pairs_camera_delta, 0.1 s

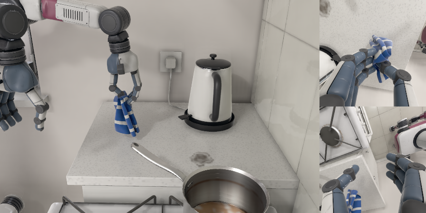R -321 36 721, 0 91 41, -96 -12 27, 60, tips 0 -40 145, 23 38 147, 0 38 147, -23 38 147. L -94 -29 940, 13 90 41, -99 11 7, 2, tips 0 14 145, 23 -2 145, 0 -6 148, -23 2 146. Camera 1416, 0 -91 -41

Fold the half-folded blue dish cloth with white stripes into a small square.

R: position x=+0 y=+0 z=+0 grip=+1 thumb thumb_x=+0 thumb_y=+1 thumb_z=+0 index index_x=+0 index_y=+0 index_z=+0 middle middle_x=+0 middle_y=+0 middle_z=+0 ring ring_x=+0 ring_y=-1 ring_z=+0 | L: position x=-4 y=+0 z=+1 rotation rx=+0.0 ry=+0.2 rz=-0.5 grip=-2 thumb thumb_x=+0 thumb_y=-6 thumb_z=-3 index index_x=+0 index_y=+0 index_z=+0 middle middle_x=+0 middle_y=+6 middle_z=-3 ring ring_x=+0 ring_y=+1 ring_z=+0
